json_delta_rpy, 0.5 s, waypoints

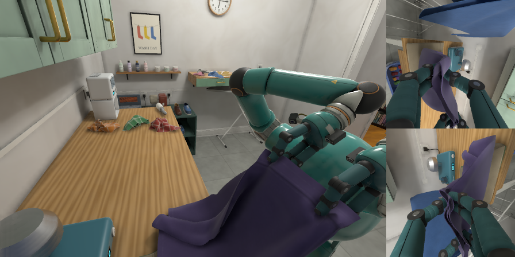R 414 58 1205, 82 -13 -55, -54 9 -83, 0, tips 0 -11 145, 12 4 147, -12 4 146. L 436 173 1191, 82 -14 -56, 55 -9 83, 0, tips 0 -6 141, 12 -22 146, -12 -21 145. Base. Camera 728 252 1433, -42 -79 -44, -89 45 3

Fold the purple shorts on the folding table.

{"right": {"position": {"x": 0.0, "y": 0.0, "z": -2.4}, "rotation": {"roll": -0.2, "pitch": 0.7, "yaw": 5.5}, "thumb": {"thumb_x": 0.0, "thumb_y": 28.0, "thumb_z": -16.6}, "index": {"index_x": 0.0, "index_y": -22.3, "index_z": -12.2}, "middle": {"middle_x": 0.0, "middle_y": -20.2, "middle_z": -11.8}}, "left": {"position": {"x": -15.0, "y": 2.2, "z": 0.9}, "rotation": {"roll": 0.6, "pitch": 1.5, "yaw": 5.7}, "thumb": {"thumb_x": 0.0, "thumb_y": -17.6, "thumb_z": -12.6}, "index": {"index_x": 0.0, "index_y": 19.8, "index_z": -7.2}, "middle": {"middle_x": 0.0, "middle_y": 17.8, "middle_z": -6.3}}, "base": {"forward": 0.9, "left": -0.3, "turn_left": 0.0}}
